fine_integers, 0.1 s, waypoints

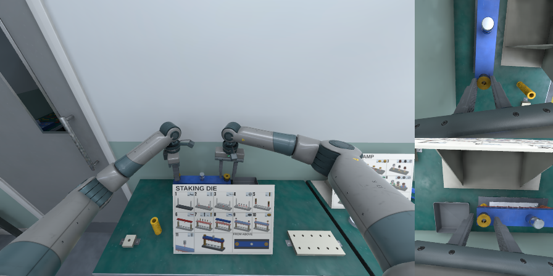R 653 -106 985, -1 0 -100, 14 99 0, 51. L 658 151 986, -1 1 -100, -98 -19 1, 33. Base. Camera 147 -1 1550, 84 -1 -55, -1 -100 0
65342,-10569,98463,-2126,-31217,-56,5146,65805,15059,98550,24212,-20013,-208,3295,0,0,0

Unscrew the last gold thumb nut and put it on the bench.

65343,-10557,98451,-8990,-29964,-90,5146,65754,15010,98672,24217,-20019,-201,2352,62,16,1
